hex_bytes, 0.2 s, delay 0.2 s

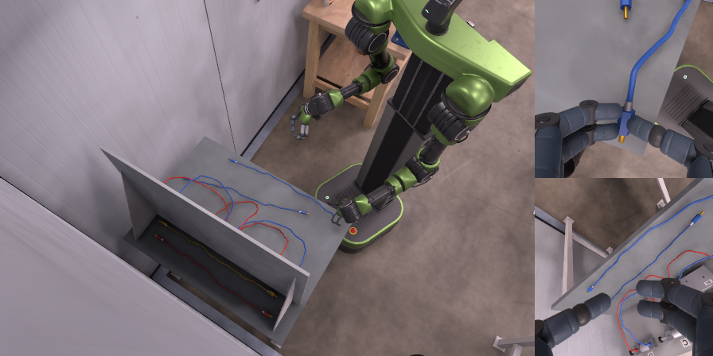R 77 1628 973, -41 81 -42, 39 -26 -88, 24, tips 0 -21 130, 12 20 130, -12 20 131. L 268 1783 628, -21 98 -2, 34 10 94, 5, tips 0 11 128, 12 -10 130, -12 -11 130. Base. Camera 2692, -3 91 42, 100 3 0

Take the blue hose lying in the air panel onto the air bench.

800800800800800800CE58008008008008008008008008007BA8068AD7F378C808FFF800800800800800800800800800800800800
